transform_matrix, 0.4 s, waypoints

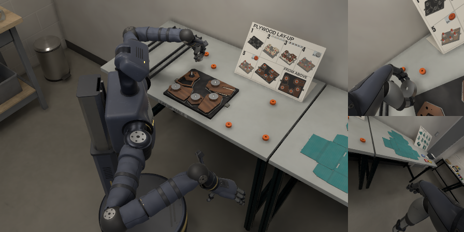R 381 -419 156, 0 0 -100, 100 0 0, 96, tips 15 -12 123, 21 106 124, 4 106 125, -13 107 122, -28 104 102. L 409 520 114, 1 1 -100, -60 -80 -1, 42, tips 15 -15 124, 24 -71 125, 6 -72 126, -10 -42 56, -22 -42 51. Base. Camera 182 -1124 1351, 3 69 -72, 100 -8 -4
right matrix: 0.000 1.000 -0.001 0.381 1.000 0.000 -0.001 -0.419 -0.001 -0.001 -1.000 0.156; gripper: 0.096; thumb: 0.015 -0.012 0.123; index: 0.021 0.106 0.124; middle: 0.004 0.106 0.125; ring: -0.013 0.107 0.122; little: -0.028 0.104 0.102
left matrix: 0.801 -0.599 0.015 0.409 -0.599 -0.801 0.006 0.520 0.008 -0.013 -1.000 0.114; gripper: 0.042; thumb: 0.015 -0.015 0.124; index: 0.024 -0.071 0.125; middle: 0.006 -0.072 0.126; ring: -0.010 -0.042 0.056; little: -0.022 -0.042 0.051
base: 0.000 0.000 0.000

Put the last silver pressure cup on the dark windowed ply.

right matrix: 0.000 1.000 0.000 0.381 1.000 0.000 0.000 -0.419 0.000 0.000 -1.000 0.155
left matrix: 0.913 -0.408 -0.003 0.359 -0.408 -0.913 0.001 0.459 -0.003 0.000 -1.000 0.086; gripper: 0.027; thumb: 0.016 -0.034 0.121; index: 0.023 -0.063 0.123; middle: 0.006 -0.061 0.123; ring: -0.010 -0.043 0.056; little: -0.021 -0.041 0.051
base: 0.000 0.000 0.001
